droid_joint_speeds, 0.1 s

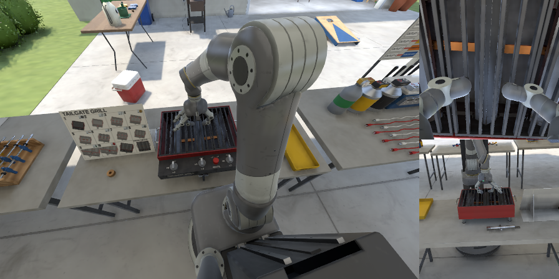R joints 4 13 14 114 -21 63 -88, 517 70 194, 0 0 -100, 13 99 0, 39, tips 0 -36 163, 30 122 159, 0 26 158, -30 123 159. Torso joints 655. Base. Head -15 55. Camera 10 138 774, 55 -15 -82, -26 -97 0

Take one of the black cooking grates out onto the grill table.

[0.00, 0.00, 0.00, 0.00, 0.00, 0.00, 0.00, 0.73, 0.000, 0.007, 0.012, 0.000, 0.000, 0.000, 0.000, -0.029, -0.005, 0.000, 0.000, 0.000, 0.000, 0.000, 0.000, 0.00, 0.00, 0.00]
